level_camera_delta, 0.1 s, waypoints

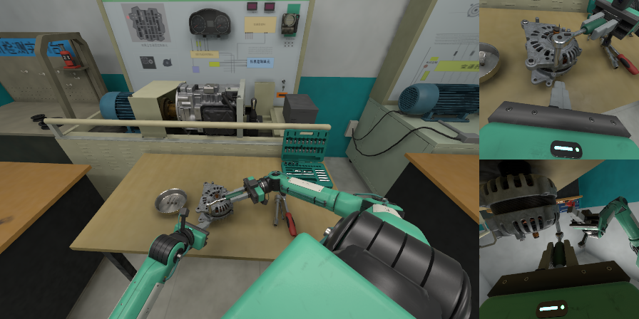R -32 583 497, -92 6 -38, 38 0 -93, 21. L -132 637 404, 35 57 74, 90 0 -43, 0. Camera 736, 0 62 79, 100 0 0

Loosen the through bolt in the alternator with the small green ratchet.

R505502456499556501479 L498501502499500500500
